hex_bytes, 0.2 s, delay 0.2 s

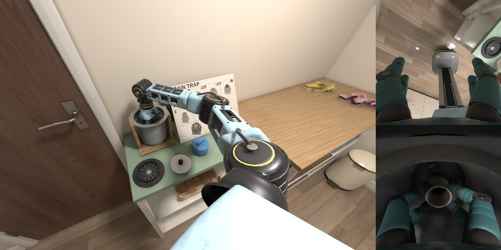R -186 483 519, 0 100 0, -57 0 -82, 27, tips 19 -20 131, 19 23 130, -19 21 131, -19 -20 131. L -401 236 50, 0 100 0, 57 0 82, 112, tips 19 66 131, 19 -66 131, -19 -66 131, -19 66 131. Base. Head -56 41. Camera 567, 0 67 75, 100 0 0

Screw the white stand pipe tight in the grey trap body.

8037FD7F67F780F8E0EB48008008008008108038008008008008008007FC8007FE800800800000800800800800800800800800800800800800800800800800800
